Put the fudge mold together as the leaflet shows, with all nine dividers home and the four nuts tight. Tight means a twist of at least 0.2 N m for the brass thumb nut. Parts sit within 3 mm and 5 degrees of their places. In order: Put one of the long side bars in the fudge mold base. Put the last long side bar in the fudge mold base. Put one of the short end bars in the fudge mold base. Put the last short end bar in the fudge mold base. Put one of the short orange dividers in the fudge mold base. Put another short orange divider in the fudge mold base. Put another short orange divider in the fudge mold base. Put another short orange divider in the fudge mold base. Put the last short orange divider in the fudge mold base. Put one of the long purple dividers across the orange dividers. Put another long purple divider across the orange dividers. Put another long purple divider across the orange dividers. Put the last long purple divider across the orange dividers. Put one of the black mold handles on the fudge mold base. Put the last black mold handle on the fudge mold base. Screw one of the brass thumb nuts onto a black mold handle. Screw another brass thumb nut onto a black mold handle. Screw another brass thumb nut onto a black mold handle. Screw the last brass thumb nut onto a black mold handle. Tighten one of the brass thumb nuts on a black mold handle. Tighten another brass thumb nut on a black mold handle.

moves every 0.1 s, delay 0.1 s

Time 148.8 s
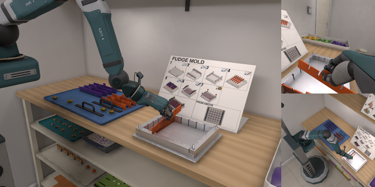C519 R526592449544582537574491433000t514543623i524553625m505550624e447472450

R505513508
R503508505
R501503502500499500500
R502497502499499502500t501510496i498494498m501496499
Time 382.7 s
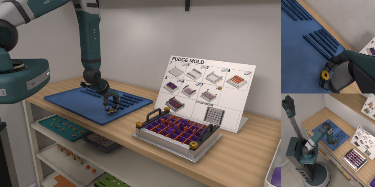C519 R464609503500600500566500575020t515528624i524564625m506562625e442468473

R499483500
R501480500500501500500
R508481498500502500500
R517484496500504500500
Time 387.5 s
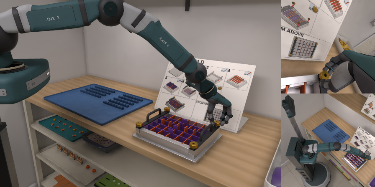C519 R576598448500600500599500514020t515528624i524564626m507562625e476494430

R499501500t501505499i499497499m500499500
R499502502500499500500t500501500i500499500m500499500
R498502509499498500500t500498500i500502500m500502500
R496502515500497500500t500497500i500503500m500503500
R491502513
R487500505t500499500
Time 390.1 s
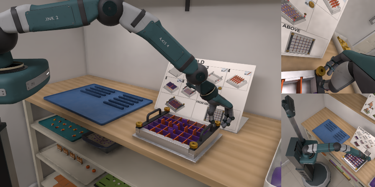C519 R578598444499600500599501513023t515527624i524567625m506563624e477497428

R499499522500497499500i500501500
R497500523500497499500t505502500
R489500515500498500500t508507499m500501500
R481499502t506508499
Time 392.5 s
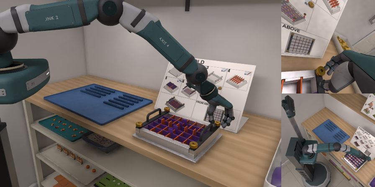C519 R577598445500600500599500512024t515527624i524567625m506565624e477497429

R499499521500496499500i500501501
R498499523500497499500t506503500
R489500515500498500500t507507500
R480501502t505508500
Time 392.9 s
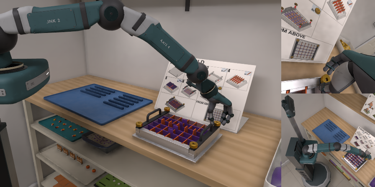C519 R577598453500600500599500517028t514523625i524566626m506567625e476496432

R485500488500501500500t501503500
R497500481500503500500t499500500
R501501476500504501500
R501500476500504501500m499490497
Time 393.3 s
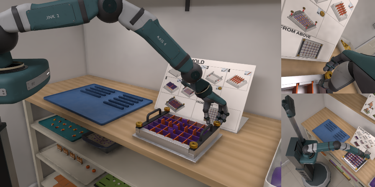C519 R573598449500600500599500515028t516528625i524568626m507574627e476492430

R509500484i499495499m499490497
R519501495i498490498m500495499
R515501509500499500500i499492498m500500501
R504500517500498500500i500499500m500503501
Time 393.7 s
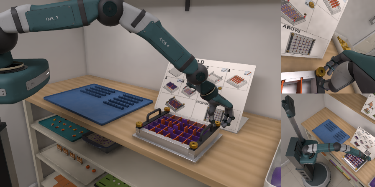C519 R578598445499600500599501513023t515527625i524566625m506564624e477497429

R498498521500497499500
R497499523500497499500t506503500
R489500515t508507499i500501500
R481500502t506508499
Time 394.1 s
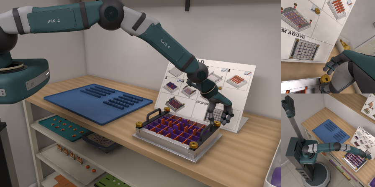C519 R577598453500600500599500517028t514524625i524566626m506567625e476496432

R485499488500501500500t501502500
R496499480500503500500t499500500
R500501476500504501500t498499500m499492498
R500501476500504501500m499489497
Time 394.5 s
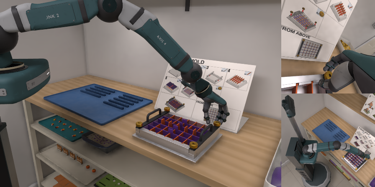C519 R573598449501600500599499515029t516528624i525569626m507575627e475491430

R509501484m500490497
R519502493i498489498
R517501500i498491498m500501500
Ri500498500m500503501
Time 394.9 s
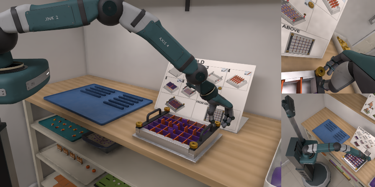C519 R578598444500600500599500512023t515527624i524566625m506564624e477497428

R501499500i500501500
hold
hold
hold
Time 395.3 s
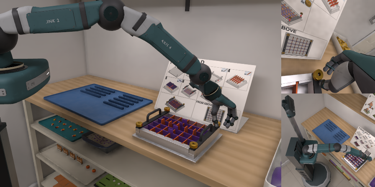C519 R578598444500600500599500512024t515527624i524566625m506567625e477497428

hold
R498500508500498500500
R497500517500497500500
R498500522500497500500t501500500
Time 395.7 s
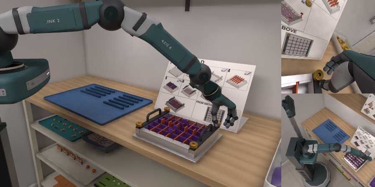C519 R578598446500600500599500514025t512526624i524566625m506567625e477497429

R498500523500497500500t506502500
R490500515t508507500
R481501502t507509499
R486499488500501500500t502503499
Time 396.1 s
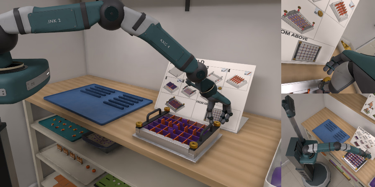C519 R575598453500600500599500517026t516526625i524566625m506567625e476493432

R496499482500503500500t499500500
R500501478500504500500m499493498
R500501478500504501500m499490497
R509501485i499495500m499491498
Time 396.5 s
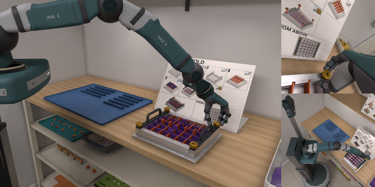C519 R573598447501600500599499514030t516527624i525573626m507570626e476491429

R518501496i498491499m500496499
R515501509500499500500i498492499m500501501
R505500517500497499500i500499500
R499500521500497499500
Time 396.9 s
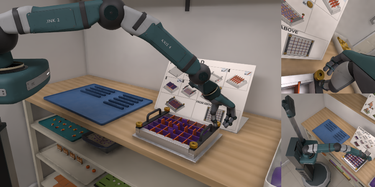C519 R578598447499600500599501513026t511524625i523565625m506565625e477497429

R498500523500497500500t506504500m500501500
R490501515500498500500t508508499i500501500m500501500
R480501502t506510499
R485499488500501500500t501503499
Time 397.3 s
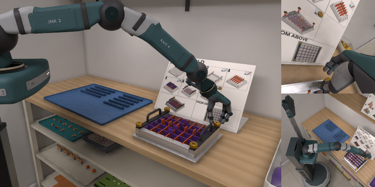C519 R575599453500600500599500517025t516526624i524566625m506567625e476493432

R497499481500503500500t499500500
R501502477500504500500t498498500m499493498
R500501477500504500500m499490497
R508501485m499491497
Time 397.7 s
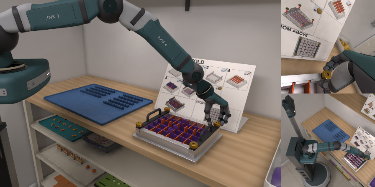C519 R573598447501600500599499514029t516528624i525573626m506571626e476491429

R518501496500501501500i498491498
R515501508500499501500i499492498m500501500
R504500516500497500500i500498500
R499499521500497499500i500501500m501503501
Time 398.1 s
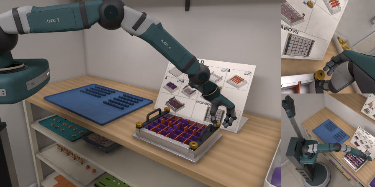C519 R578598447499600500599501513026t511524624i524565625m506565624e477497429

R498500522500497500500t506504500i500502501
R490500514500498500500t507508500m500501501
R480500501t505509499
R484499488500501499500t501503500
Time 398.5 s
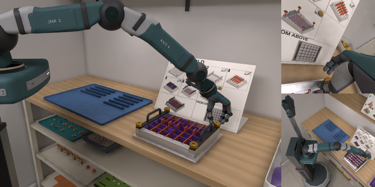C519 R575599453500600500599500517025t516527625i524567626m507567625e476493432

R496500481500503500500t499499500
R501501477500504501500m499492498
R501501477500504501500m499489497
R508500483m499489497
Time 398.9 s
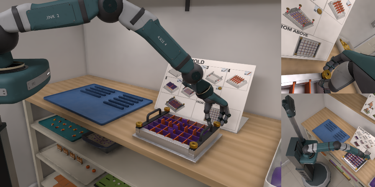C519 R573598448501600500599499514030t516527624i526573627m507572627e476491429

R518501493i497490498m500493497
R514501507500499500500i498491498m500500499
R504500518500497500500i500498499m500503501
R499499522500497500500
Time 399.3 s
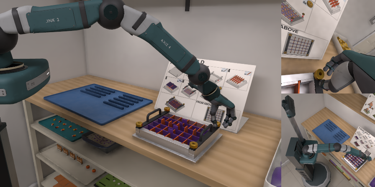C519 R578599446500600500599500513024t512526624i523565625m506564624e477497429

R498500523500497500500i501502501
R490500515t507506500
R480499502t505507499
R485498489500501499500t501502500
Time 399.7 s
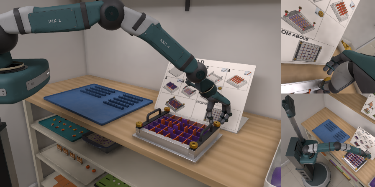C519 R574599453500600500599500517025t515526625i524567626m506566625e476493432

R497499481500503500500
R501502476500504501500t498499500m499492498
R501503474500504501500m499489497
R509502482i498497499m499489497
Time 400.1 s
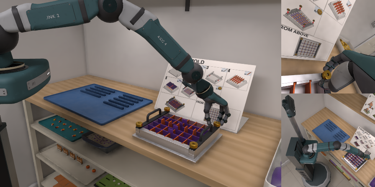C519 R573598448500600500599500514030t516527625i526572627m507573627e476491429

R518502491i496492498m500491497
R514500506500499500500i497491498m500499500
R504499516500498500500i500498500m500503501
R499498521500497499500i501500500
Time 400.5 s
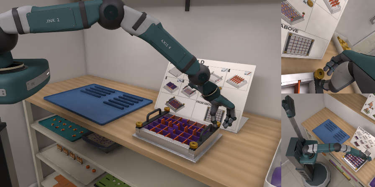C519 R578599446500600500599500513024t513526624i523565625m506564624e477497429

R500499522500497499500t504503500
R497499515500498500500t507506499i500501500
R492500504499498500500t506508499
R493500492492489497500t502504499
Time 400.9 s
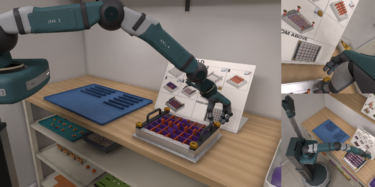C519 R576598453500600500599500517025t515526624i524566625m506567625e476496432

R498501487484479495500t499500500
R500502491479473492500
R499502498480473491500t498498500i500496500m500495500
R498499502487482494500t499499500
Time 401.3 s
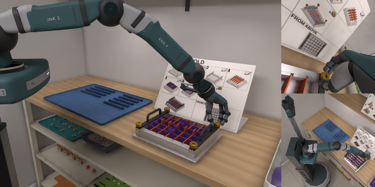C519 R575599449512597479589499546025t516527624i523566625m506567625e476493432

Ri500496500m500495500
Rt500501500i500499500m500499500
R499501500500500500500t501516496i499493498m500493497
Rt503530489i498486495m499487493
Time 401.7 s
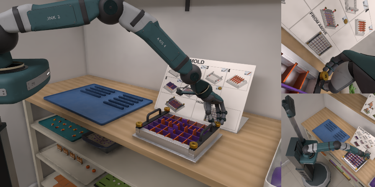C519 R575598449518594473583500555023t515526624i524564626m506563626e475493432

Rt504539483i497480492m499481490
Rt504537483
R500500500i497480492m499481490
R500500500501501500500t505537483
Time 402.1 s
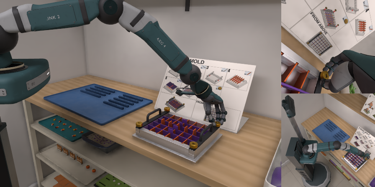C519 R575599449518594473583500555018t515530624i524563625m505562625e475493432

R501500499504506503500
R502499498508512505500
R502499497510515505500t505531487i497484494m503485493
R502499497511515505500t504526490i497486495m504488495
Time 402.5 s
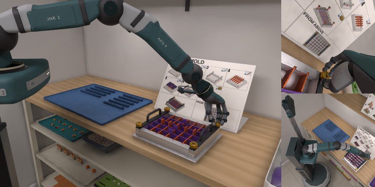C519 R575599449510598480590500543016t513530623i525562625m502561624e476494432

R502499497510515504500t505530488i496484494m503487494
R501499498511515503500t506533486i496482493m501484493
R500500498511515503500t507537483i495480492m500482492
R500500497511515503500t509537483
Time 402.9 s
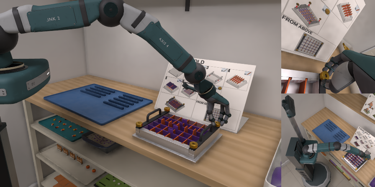C519 R575599449502600494597500523017t511530623i525561625m506562624e476495430

R500500497511516502500
R499500497511515501500t511537483
R499501498508511501500
R498501499505507501500
